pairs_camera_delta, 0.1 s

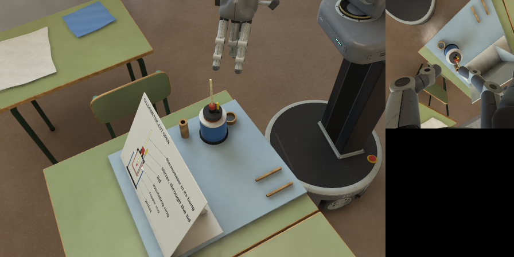R 129 -241 1008, 5 68 73, -29 71 -64, 34, tips 0 -30 176, 30 124 157, 0 28 178, -30 125 157. Base. Camera 1827, -8 -59 -80

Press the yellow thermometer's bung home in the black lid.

done
